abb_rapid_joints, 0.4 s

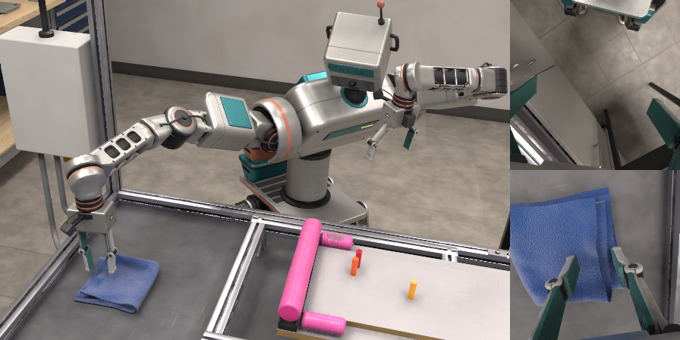R joints 28 111 -24 35 -83 110 -51, 389 -922 839, 3 3 -100, -68 -73 -4, 48. L joints 155 9 -78 103 -94 121 -121, 437 -16 947, -12 0 -99, 0 100 0, 144. Torso joints 66. Camera 1588 -1242 1831, -72 47 -51, 52 85 4
T_ROB_R: MoveAbsJ [28.1,111.5,-24.0,34.9,-83.1,109.5,-50.6], vmax, fine, tool0;
T_ROB_R: g_MoveTo 47.8;
T_ROB_L: MoveAbsJ [155.0,8.8,-77.6,102.8,-94.1,120.5,-120.8], vmax, fine, tool0;
T_ROB_L: g_MoveTo 144.0;
Set_torso [65.9];

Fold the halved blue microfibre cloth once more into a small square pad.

T_ROB_R: MoveAbsJ [29.6,109.8,-24.9,36.9,-83.2,106.4,-48.1], vmax, fine, tool0;
T_ROB_L: MoveAbsJ [154.9,8.8,-77.7,102.8,-94.1,120.5,-120.8], vmax, fine, tool0;
